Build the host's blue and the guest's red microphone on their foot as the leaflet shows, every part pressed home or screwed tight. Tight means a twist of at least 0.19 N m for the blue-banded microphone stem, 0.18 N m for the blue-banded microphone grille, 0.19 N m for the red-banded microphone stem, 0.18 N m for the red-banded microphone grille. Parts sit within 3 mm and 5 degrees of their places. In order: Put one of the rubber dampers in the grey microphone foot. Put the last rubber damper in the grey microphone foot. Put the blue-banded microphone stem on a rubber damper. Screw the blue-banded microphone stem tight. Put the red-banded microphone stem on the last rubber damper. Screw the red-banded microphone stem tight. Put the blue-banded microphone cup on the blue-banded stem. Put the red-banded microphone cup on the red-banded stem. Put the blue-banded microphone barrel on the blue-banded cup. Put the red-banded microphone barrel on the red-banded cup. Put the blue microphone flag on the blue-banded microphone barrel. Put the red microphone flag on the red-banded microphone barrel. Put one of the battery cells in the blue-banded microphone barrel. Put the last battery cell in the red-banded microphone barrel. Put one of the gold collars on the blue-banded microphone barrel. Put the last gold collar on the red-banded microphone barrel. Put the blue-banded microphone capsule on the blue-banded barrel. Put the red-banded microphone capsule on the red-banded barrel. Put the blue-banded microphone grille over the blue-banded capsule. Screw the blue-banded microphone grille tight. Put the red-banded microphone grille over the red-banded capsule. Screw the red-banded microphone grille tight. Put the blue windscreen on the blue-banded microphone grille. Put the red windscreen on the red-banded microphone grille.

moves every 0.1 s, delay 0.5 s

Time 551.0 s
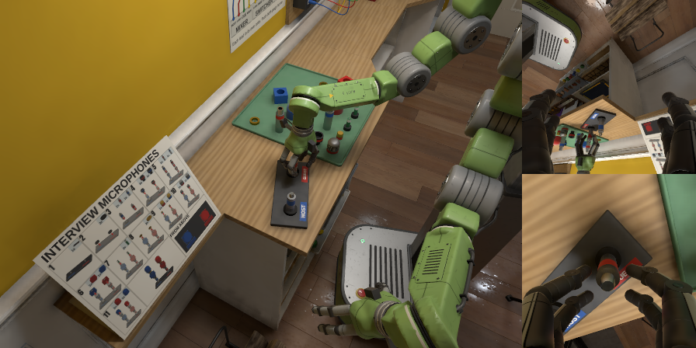C550 R528722446500600500563500578042t519471647i518529647m482529647r482471646e601656472 L547696321483587546407500464126t518574647i518426647m482426647r482574647e599646358

R499499508500452500500
R498499508500453500500
R497499506500459500500
R498499504500468500500
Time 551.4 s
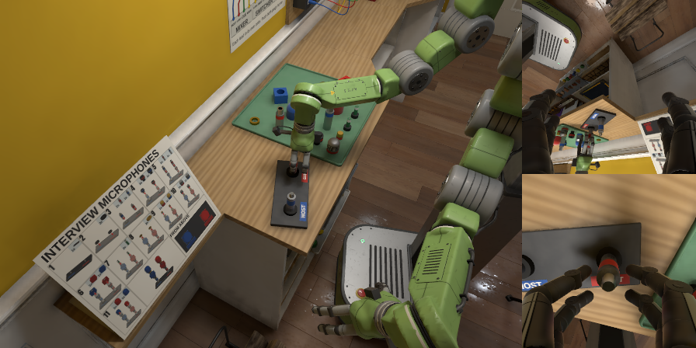C550 R529722449500600500496500600042t519471647i518529647m482529647r482471646e602655473 L547696321483587546407500464126t518574647i518426647m482426647r482574647e599646358

R498499503500481501500
hold
R502499501500499500500
R502499500
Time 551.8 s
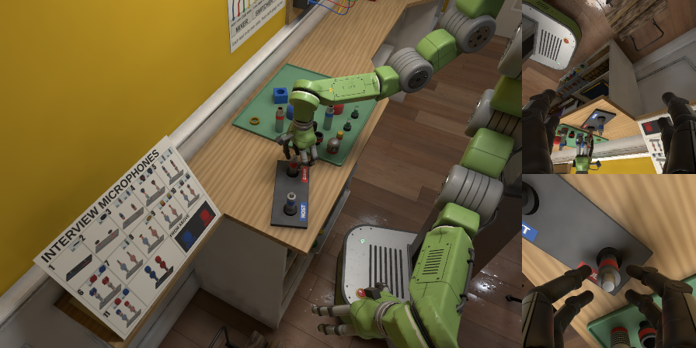C550 R527722451500600500434500575042t519471647i518529647m482529647r482471646e601654474 L547696321483587546407500464126t518574647i518426647m482426647r482574647e599646358

Rt500502500i500499500m500498500r500501500
Rt500506500i500495500m500495500r500505500
Rm500495500
Rt500506500i500495500m500495500r500505500
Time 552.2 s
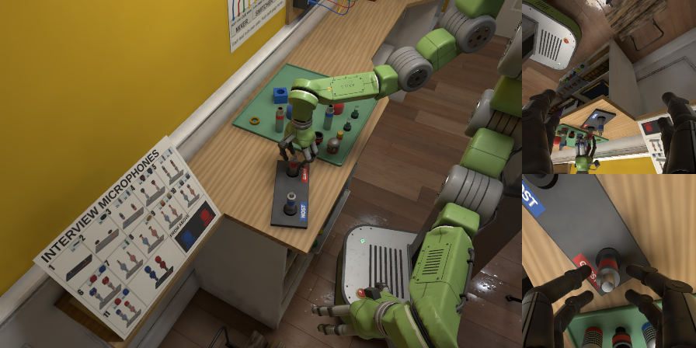C550 R527722452500600500422500563042t519471647i518529647m482529647r482471646e601653474 L547696321483587546407500464126t518574647i518426647m482426647r482574647e599646358

Rt500506500i500495500m500495500r500505500
Rt500506500i500495500m500495500r500505500
Rt500506500i500495500m500495500r500505500
Rt500501500i500495500m500495500r500505500
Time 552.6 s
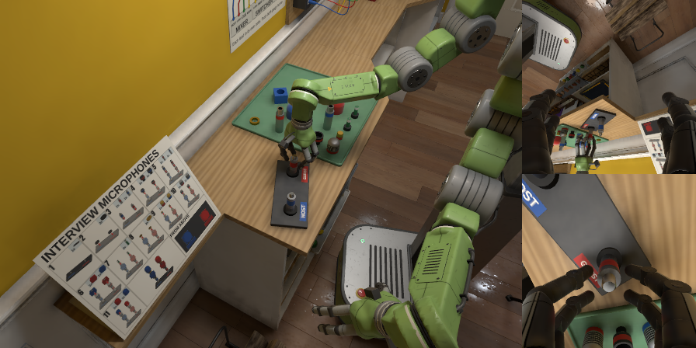C550 R527722452500600500422500563034t519476647i518526647m482525647r482474646e601653474 L547696321483587546407500464126t518574647i518426647m482426647r482574647e599646358

Ri500499500m500495500r500505500
Rm500495500r500505500
Rm500495500r500505500
Rm500495500r500505500
